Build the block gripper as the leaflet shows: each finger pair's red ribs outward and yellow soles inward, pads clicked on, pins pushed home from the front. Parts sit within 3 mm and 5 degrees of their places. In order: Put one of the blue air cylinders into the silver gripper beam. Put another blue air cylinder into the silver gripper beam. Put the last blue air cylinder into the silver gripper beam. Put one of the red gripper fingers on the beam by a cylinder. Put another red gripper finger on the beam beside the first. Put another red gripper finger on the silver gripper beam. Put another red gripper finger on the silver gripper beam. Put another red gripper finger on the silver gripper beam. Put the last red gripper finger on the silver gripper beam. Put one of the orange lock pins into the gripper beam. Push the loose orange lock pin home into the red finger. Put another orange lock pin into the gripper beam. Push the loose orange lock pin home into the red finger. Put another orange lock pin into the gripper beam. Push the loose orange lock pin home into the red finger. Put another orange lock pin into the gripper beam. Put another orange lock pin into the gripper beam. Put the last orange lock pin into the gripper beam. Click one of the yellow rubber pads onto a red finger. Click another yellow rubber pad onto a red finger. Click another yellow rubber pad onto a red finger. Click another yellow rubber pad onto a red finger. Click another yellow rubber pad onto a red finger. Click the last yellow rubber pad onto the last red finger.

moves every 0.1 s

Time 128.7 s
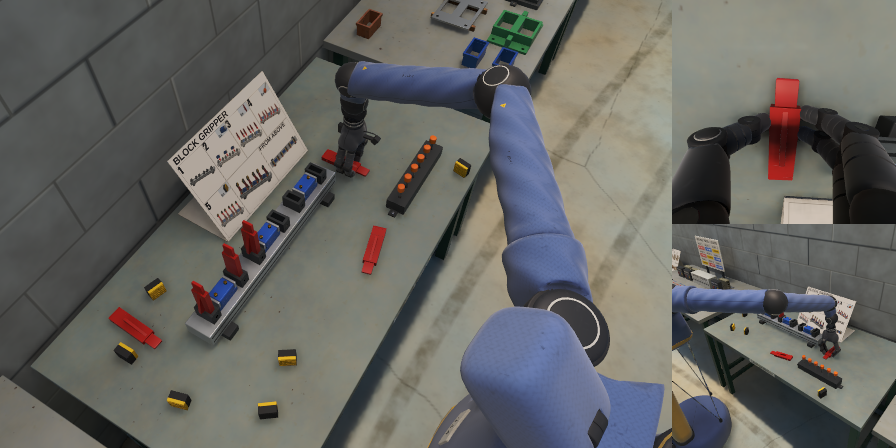C554 R514836550501600500449501414034t500472676i515529678m485529678e591706484

R498468494499502501500
R496457487496504502500
R492452473491509504500
R488452461487515506500e512492499
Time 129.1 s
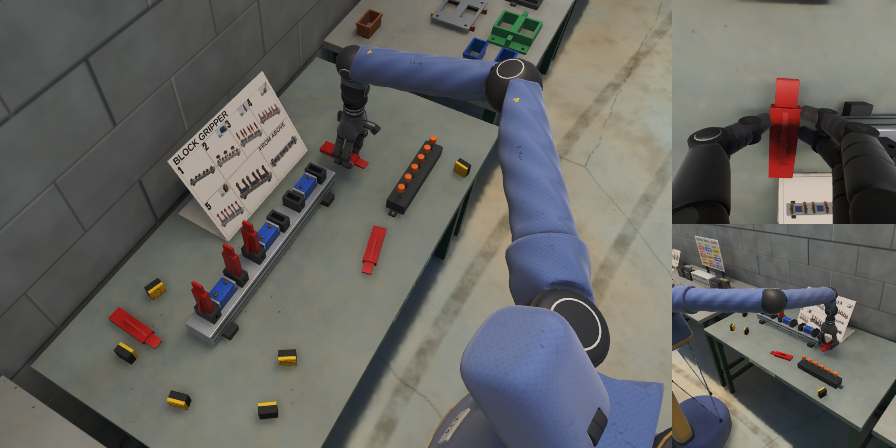C554 R512821545497600494443493418034t500473676i515529678m485529678e597702484

R485453453483517506500e511494499
R483453450480518506500e511497499
R482454449479518505500e510500499
R484456449478518503500e509498499
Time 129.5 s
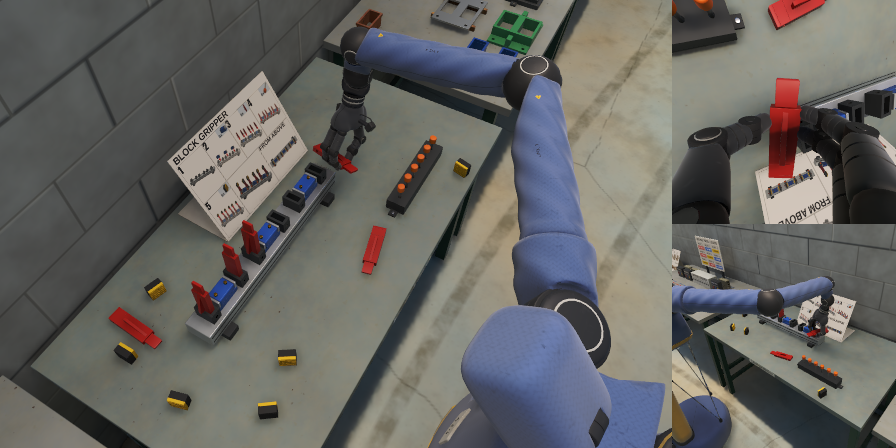C554 R504801523483594471425469441034t500473676i515529678m485529678e606699483

R483463448477518502500e507498499
R483473447477517502500
R483486448477515501500
R484495449476515500500
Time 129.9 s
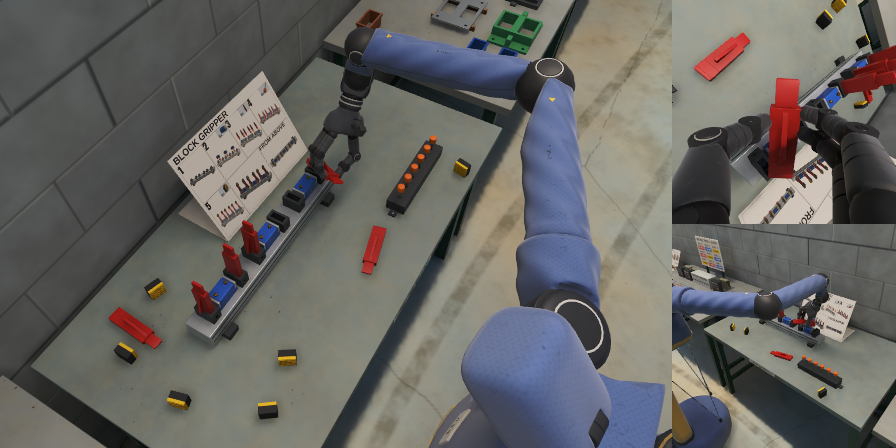C554 R496790500471581449415454475034t500473676i515529678m485529678e612701482

R483499448475515499500
R483499448474514499500
R483499448474512498500e512518499
R484500448475511498500e514518496
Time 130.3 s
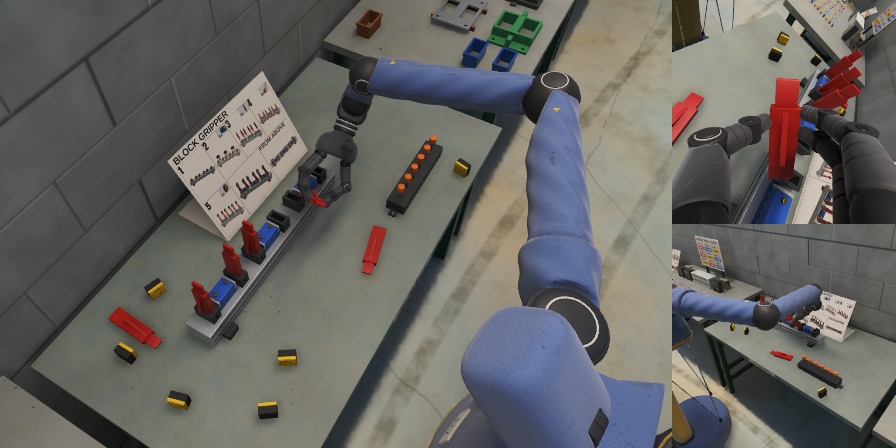C554 R488790478461559430412454510034t500473676i515529678m485529678e618709481

R485499452476510497500e513520497
R486500453476509496500e511521496
R488503458479507497500e509521497
R489506463481506497500e506520497
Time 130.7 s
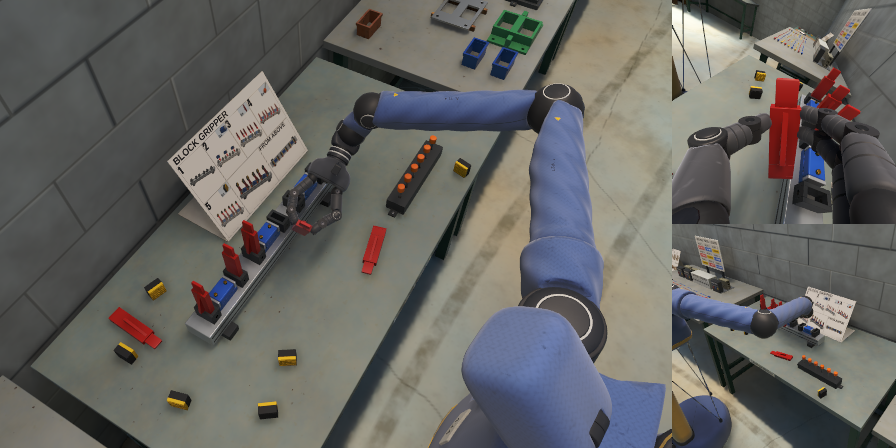C554 R481790458455537419412467534034t500473676i515529678m485529678e622717480

R489508464481505497500t500527489m500478492e502521498
R489512465482504497500
R490518466483504497500
R490522467483503496500
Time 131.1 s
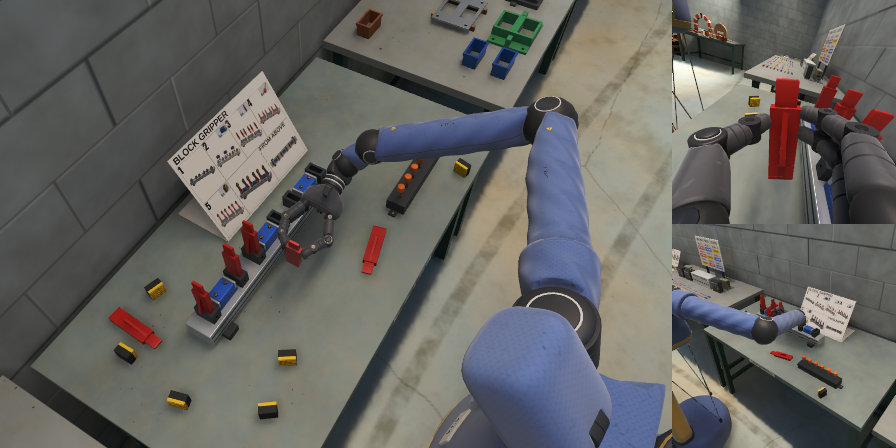C554 R475796444452518414413482546034t500472676i515529678m485528678e621726479

R491525468484503496500
R491530470485502497500
R493533475487501498500
R496526485493501499500
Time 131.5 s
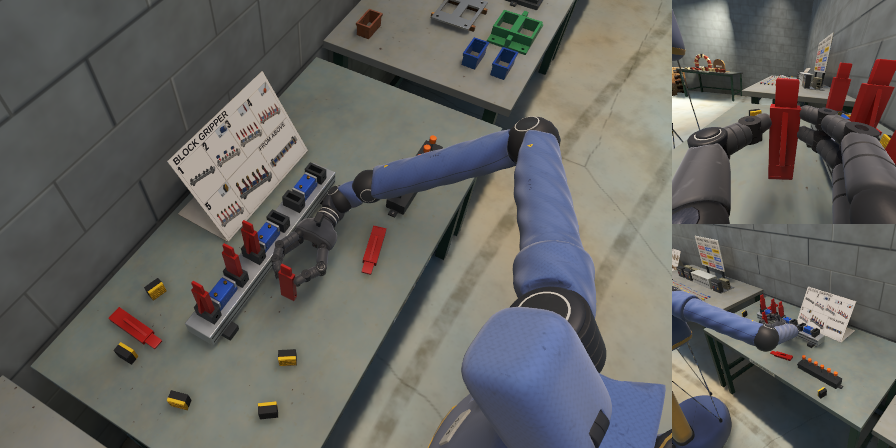C554 R471809432451501413413498549034t500472676i515529678m485528678e615741478

R499515494
R501505498499501500500
hold
hold
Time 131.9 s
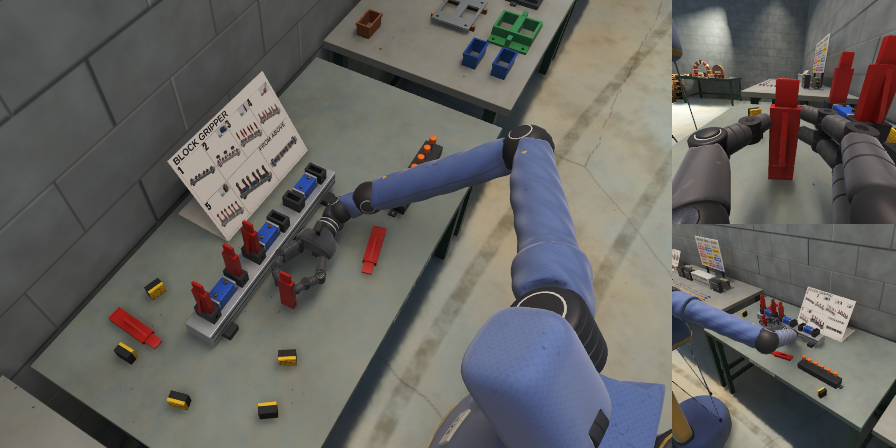C554 R471813430450499413413499550034t500472676i515529678m485528678e614744478

hold
hold
R500500498
R500502498501500500500
R501504498e495500501
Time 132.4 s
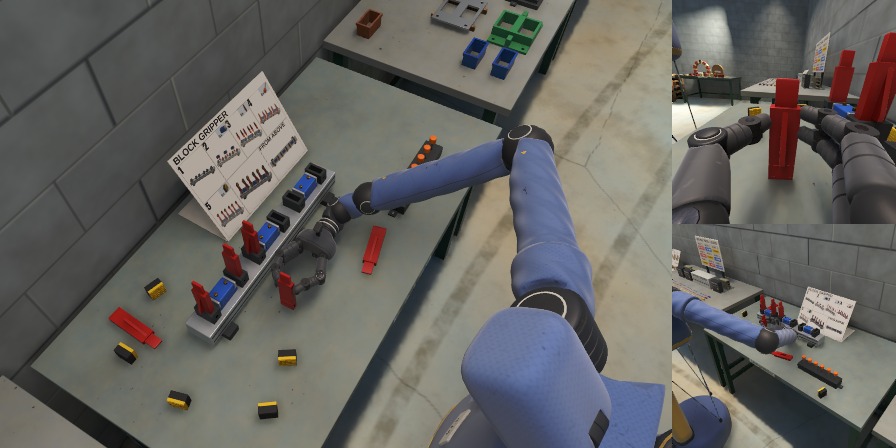C554 R470814430450500414414499550034t500472676i515529678m485528678e613745478

R500505498501500500500
R500505498
R500504498
hold
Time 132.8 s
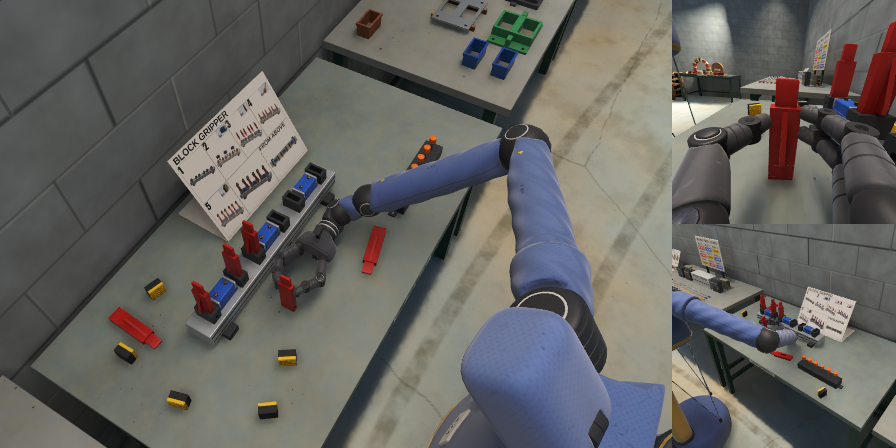C554 R470817430450500413413499550034t500472676i515529678m485528678e612745478

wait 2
Rt500514496i500488497m500488497
R500498499t500501500i500499500m500499500
R500497498503500499500t500499500i500501500m500501500
R500496498507500497500t500498500i500503500m500503500
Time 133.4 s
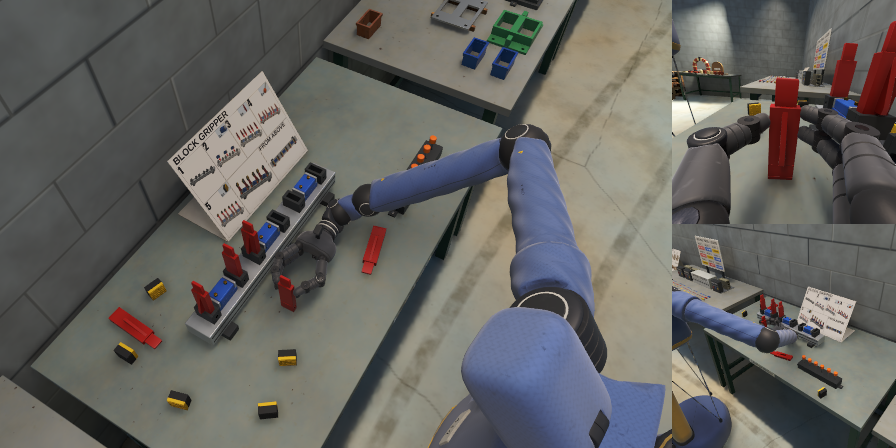C554 R470817430450502414413498550037t500470676i515530678m485530678e612744478

R500495498512500493500t500497500i500504500m500504500
R500495497516500491500t500492500i500508500m500508500
R500494497519500490500t500489500
R499493497521500489500t500492500m500505500
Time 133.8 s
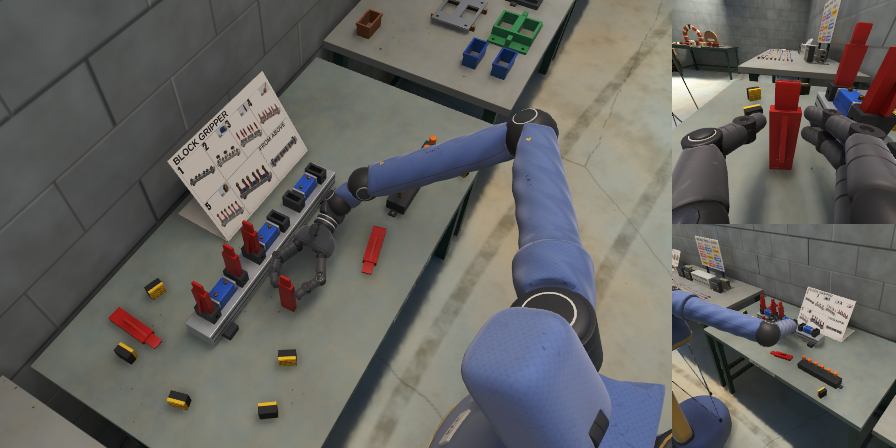C554 R470816429451526417414498551051t500463677i515537678m485536678e613733480

R499493497523499488500t500497500
R499493496523499487500m500501500
R499493496524497487500m500501500
R498494496524494488500
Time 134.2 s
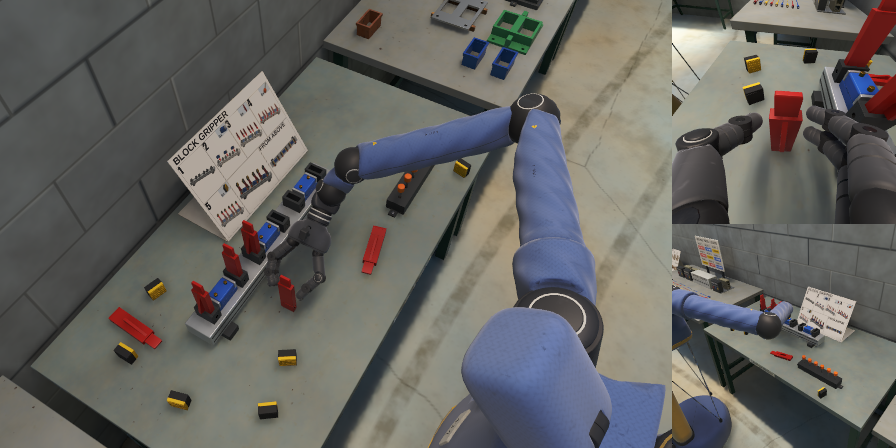C554 R470815429460560431413497549056t500460676i515539678m485538678e610723482

R497494496524489489500
R497494495525483490500
R496494495526479491500e435477504
R496494495526477492500e433476500
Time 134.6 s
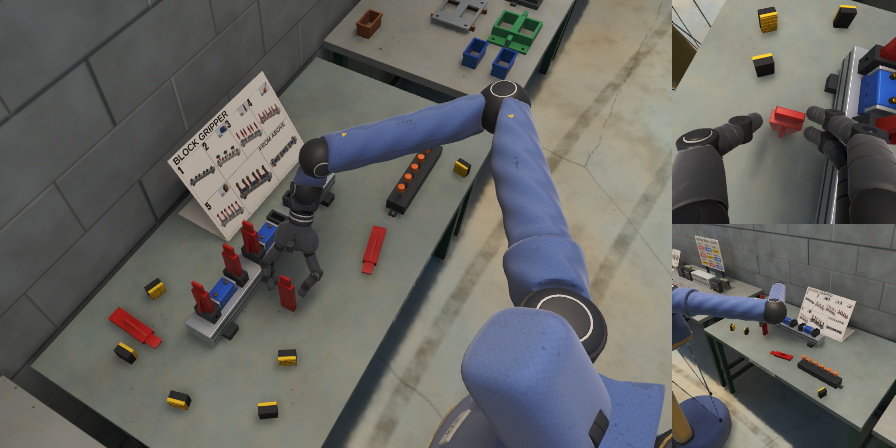C554 R469814428482586452404496527056t500460676i515539678m485539678e590716484

R497494495526477494500
R498495493527477497500
R500496493525477499500e452479494
R500496494522478501500e461483493
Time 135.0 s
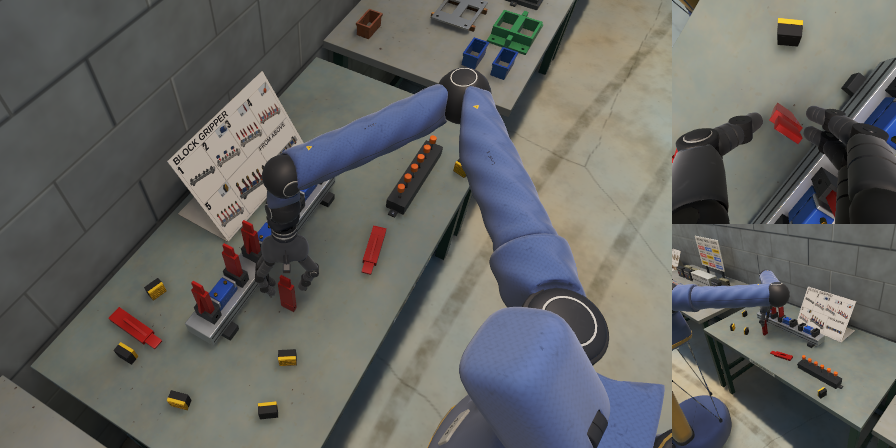C554 R469812428498599484400496492056t500460676i515539678m485539678e568706483

R499497495516482501500e474487496
R500499496509488501500e484488496
R500499497504494500500e492491498
hold
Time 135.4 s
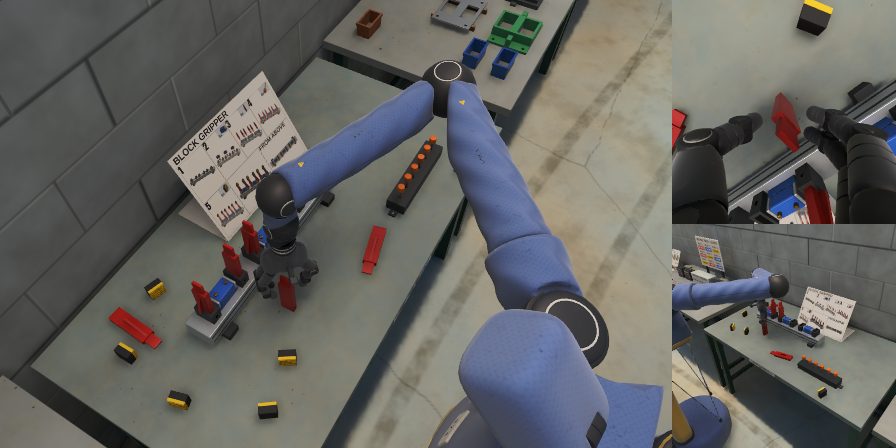C554 R469812428497600500404497472056t500460676i515539678m485539678e560701481

hold
hold
hold
R500499498500489500500t500505500i500495500m500495500e499487499
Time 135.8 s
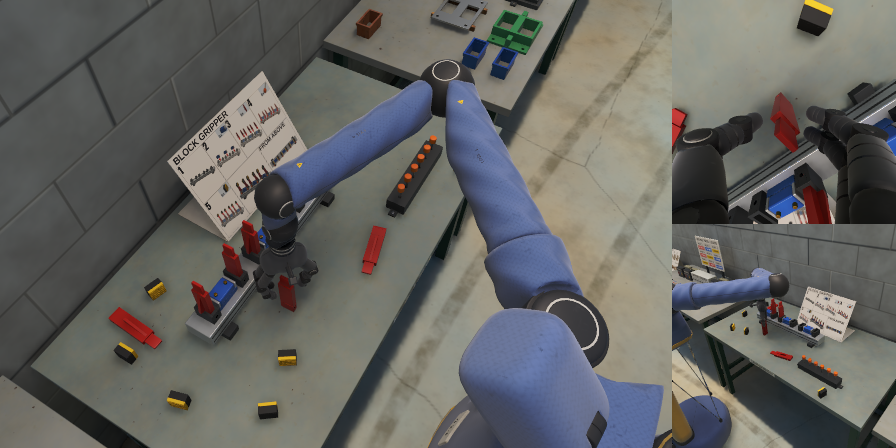C554 R469812427498600500404498472056t500460676i515539678m485539678e559700481

R500498498501477499500e493472496
R500497499501469499500t500505500i500495500m500495500e491471494
R500498498501464499500t500505500i500495500m500495500
R500498499501465499500t500505500i500495500m500495500
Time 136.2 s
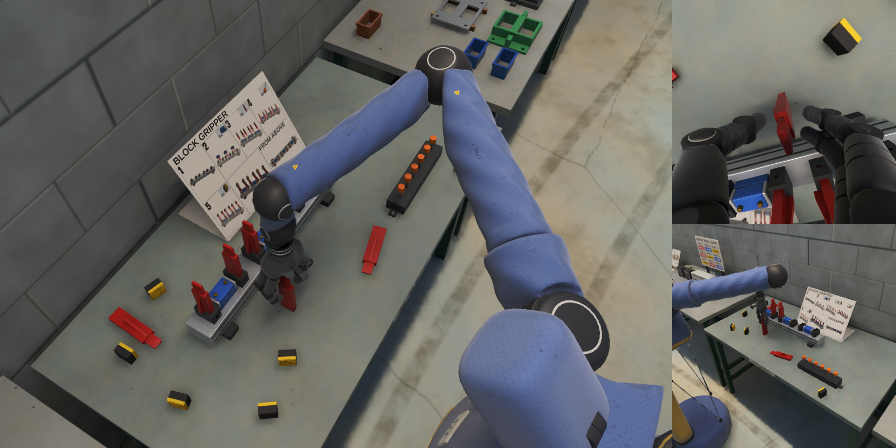C554 R468812427499600501426500433045t500466677i515533678m485533678e555690479

R500499499500470499500t500505500i500495500m500495500e496496498
R500498499500478499500t500505500i500495500m500495500
R500498498501489499500t500505500i500495500m500495500
Rt500505500i500495500m500495500
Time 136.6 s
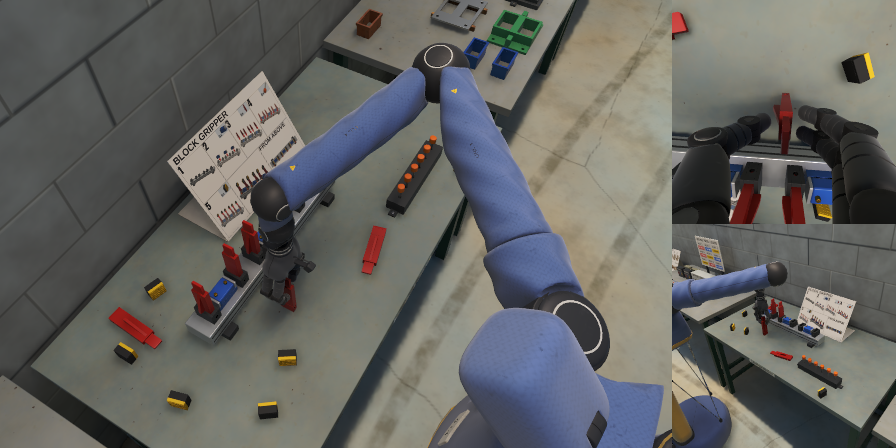C554 R468812427500600501452501412033t500472676i515527678m485527678e554688478

Rt500505500i500495500m500495500
Rt500505500i500495500m500495500
Rt500505500i500495500m500495500
Rt500505500i500495500m500495500
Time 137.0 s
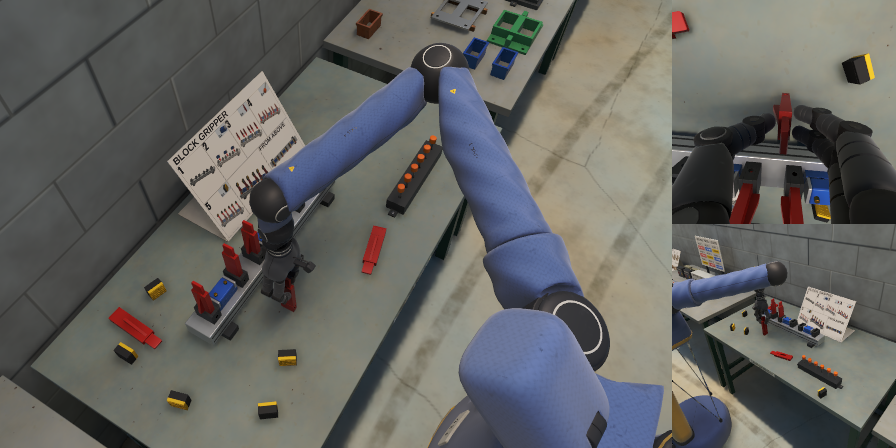C554 R468812427501600502452502412021t500478676i515521678m485522678e553688478

Rt500505500i500495500m500495500
Rt500505500i500495500m500495500
Rt500499500i500500499m500495500
Rt500509496i500493497m500494497
Rt500520491i500485494m500486494
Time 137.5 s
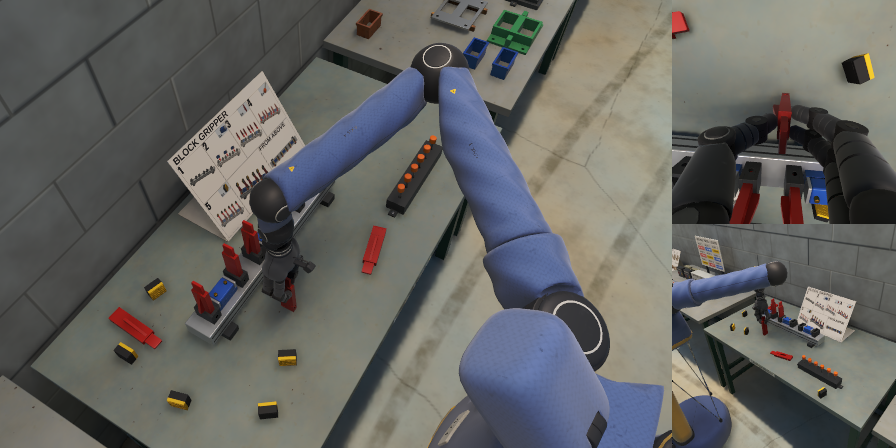C554 R468812427501600502452502412013t500481676i515517677m485517678e553688478

Rt500529485i500479491m500480490
hold
Rt500527487m500479491
R500495499t500526487i500479491
R500489499
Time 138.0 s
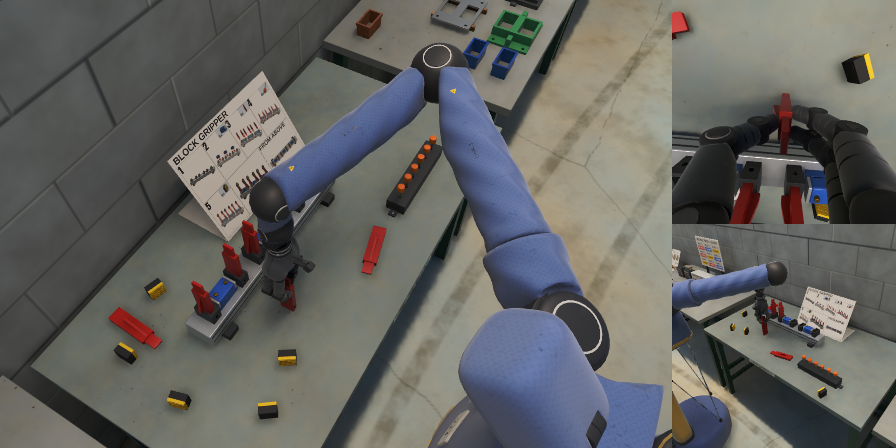C554 R468811427501600502452502412011t500483676i515517677m485517678e553688478

R500478502
R500466508
R497458520
R494454536e521482501
